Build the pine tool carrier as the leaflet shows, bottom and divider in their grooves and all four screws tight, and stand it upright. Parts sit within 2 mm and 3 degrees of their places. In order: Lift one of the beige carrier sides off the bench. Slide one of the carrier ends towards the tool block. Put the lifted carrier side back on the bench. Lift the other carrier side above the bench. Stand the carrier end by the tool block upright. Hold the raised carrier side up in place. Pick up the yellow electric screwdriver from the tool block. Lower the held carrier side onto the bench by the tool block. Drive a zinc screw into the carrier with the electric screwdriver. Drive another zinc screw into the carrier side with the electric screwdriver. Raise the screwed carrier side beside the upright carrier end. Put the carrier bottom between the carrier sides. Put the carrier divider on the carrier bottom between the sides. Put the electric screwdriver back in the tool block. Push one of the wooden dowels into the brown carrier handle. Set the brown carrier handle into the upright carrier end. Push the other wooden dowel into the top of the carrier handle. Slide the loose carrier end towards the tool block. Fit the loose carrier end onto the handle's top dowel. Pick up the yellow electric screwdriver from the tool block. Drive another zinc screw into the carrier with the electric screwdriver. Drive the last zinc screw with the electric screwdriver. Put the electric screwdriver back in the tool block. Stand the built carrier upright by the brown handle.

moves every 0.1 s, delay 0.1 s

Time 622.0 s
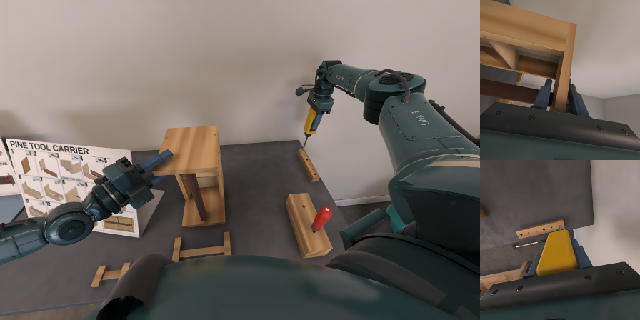C545 R578606409502600500490500599042e578541333 L460578330564501577499400503032e375550236 E474545

hold
hold
hold
hold
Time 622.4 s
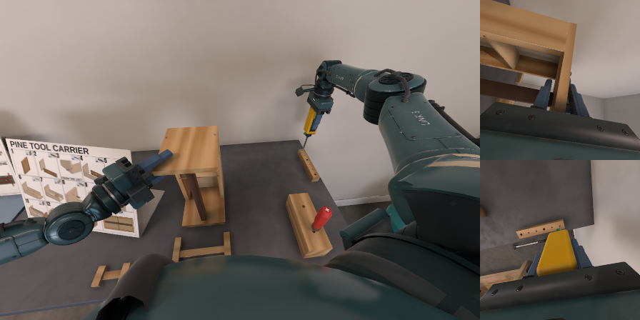C545 R578606409502600500490500599042e578541333 L460578330564501577499400503032e375550236 E474545

hold
hold
hold
hold
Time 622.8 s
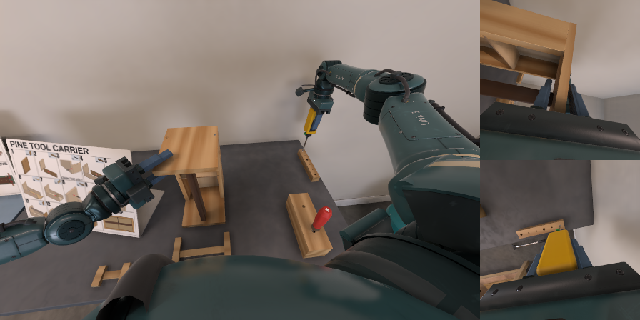C545 R578606409502600500490500599042e578541333 L459578330564501577499400503032e375550236 E474545

hold
hold
R501502500
hold
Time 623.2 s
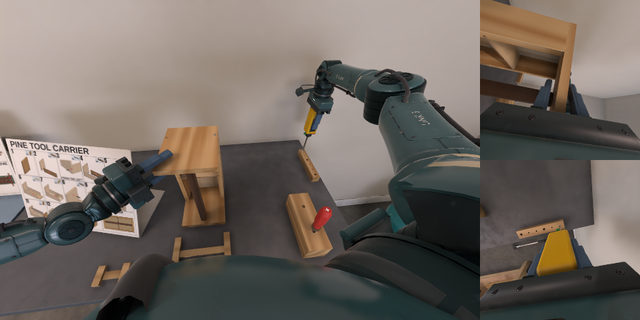C545 R578606409502600500490500599042e578541333 L459578330564501577499400503032e375550236 E474545

R500501500
hold
hold
hold
